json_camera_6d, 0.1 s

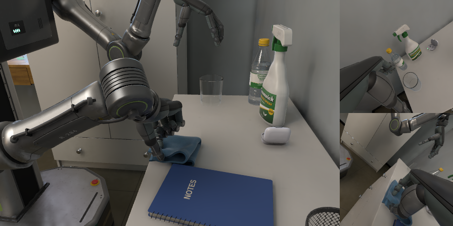R -20 80 625, 23 82 52, 15 -56 82, 12, tips 17 31 148, 25 70 149, 8 52 89, -11 48 78, -26 46 71. L 90 -235 874, 4 91 42, -99 -3 15, 114, tips 18 13 147, 25 -124 148, 5 -124 149, -15 -125 145, -33 -123 122. Camera 364, -4 -91 -42
{"right": {"position": [-0.020, 0.080, 0.625], "rotation": [-0.963, 0.107, 0.249, 0.149, -0.557, 0.817], "gripper": 0.012, "thumb": [0.017, 0.031, 0.148], "index": [0.025, 0.070, 0.149], "middle": [0.008, 0.052, 0.089], "ring": [-0.011, 0.048, 0.078], "little": [-0.026, 0.046, 0.071]}, "left": {"position": [0.090, -0.235, 0.874], "rotation": [-0.149, 0.422, -0.894, -0.988, -0.029, 0.151], "gripper": 0.114, "thumb": [0.018, 0.013, 0.147], "index": [0.025, -0.124, 0.148], "middle": [0.005, -0.124, 0.149], "ring": [-0.015, -0.125, 0.145], "little": [-0.033, -0.123, 0.122]}}

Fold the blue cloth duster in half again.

{"right": {"position": [-0.020, 0.079, 0.626], "rotation": [-0.963, 0.123, 0.239, 0.153, -0.479, 0.864], "gripper": 0.011, "thumb": [0.018, 0.032, 0.148], "index": [0.025, 0.069, 0.149], "middle": [0.008, 0.052, 0.089], "ring": [-0.012, 0.048, 0.079], "little": [-0.025, 0.047, 0.071]}, "left": {"position": [0.090, -0.235, 0.874], "rotation": [-0.150, 0.421, -0.894, -0.988, -0.029, 0.152], "gripper": 0.114, "thumb": [0.018, 0.013, 0.147], "index": [0.025, -0.124, 0.148], "middle": [0.005, -0.124, 0.149], "ring": [-0.015, -0.125, 0.145], "little": [-0.033, -0.123, 0.122]}}
